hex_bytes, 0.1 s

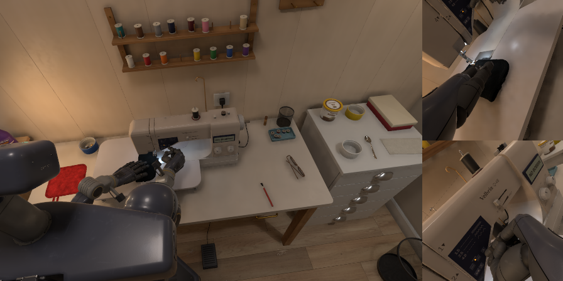R -217 821 640, -47 24 85, 88 0 48, 0, tips 21 45 80, 17 48 125, 6 43 75, -10 40 66, -23 39 60. L -391 945 537, 4 99 16, -52 15 -84, 29, tips 56 -104 74, 27 -143 97, 4 -153 102, -17 -145 97, -40 -122 86. Base. Camera 1749, -3 77 64, 100 4 0

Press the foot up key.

80A80580E800800800FFF800800800800800800800800800800800800800800800800800800800800800B26800800800800800800800800800800800800800800800800800800
